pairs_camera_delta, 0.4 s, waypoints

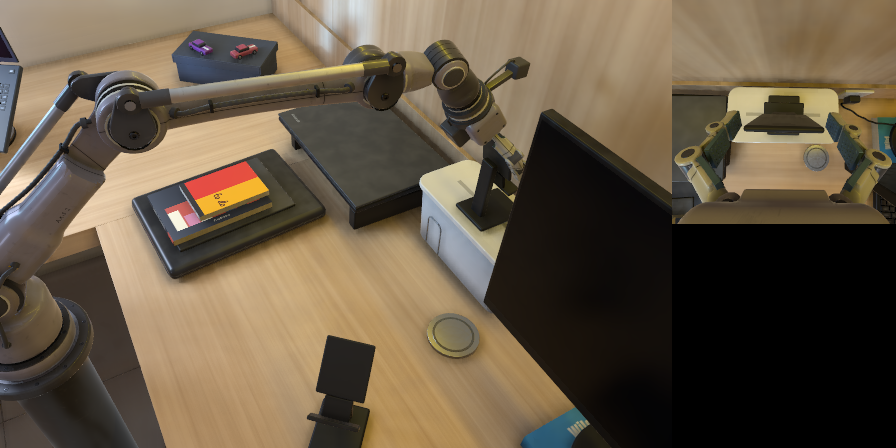R 259 -112 916, 51 39 77, 46 63 -62, 106. Camera 839, 1 -71 -71

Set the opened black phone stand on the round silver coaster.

position x=-29 y=-14 z=-47 rotation rx=-0.5 ry=+4.1 rz=+5.3
